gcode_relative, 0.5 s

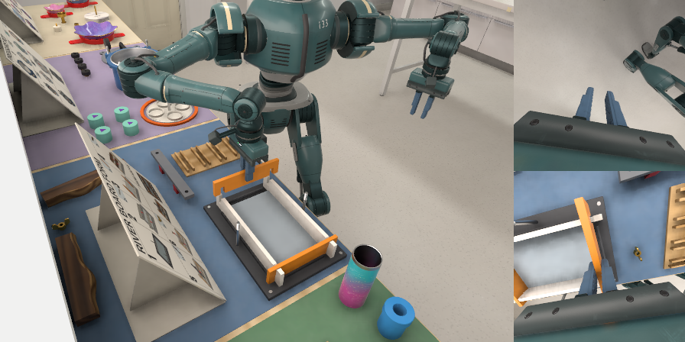R 426 -230 103, 0 0 -100, -95 -31 0, 9. L 322 329 170, 0 0 -100, -82 -58 0, 22. Base. Camera 1131 -419 733, -73 22 -65, 25 97 5

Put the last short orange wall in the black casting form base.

T1 G91 G1 X1.1 Y0.4 Z-17.7 A0.0 B0.0 C0.0 S0.0
